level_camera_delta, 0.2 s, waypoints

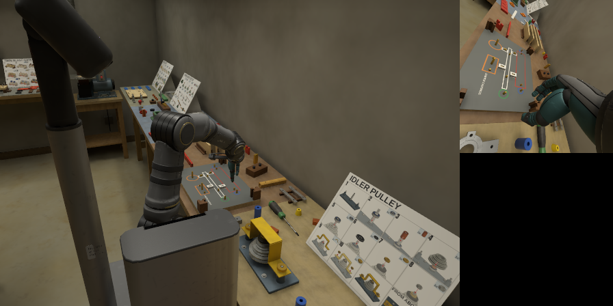R 26 587 1053, 0 100 2, 18 -2 98, 38, tips 13 14 105, 18 64 106, 3 65 105. Base. Camera 765, 1 42 91, 100 -2 0

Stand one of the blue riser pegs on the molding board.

R535496440499519501502t500500500i500501500m500500500 B499500500
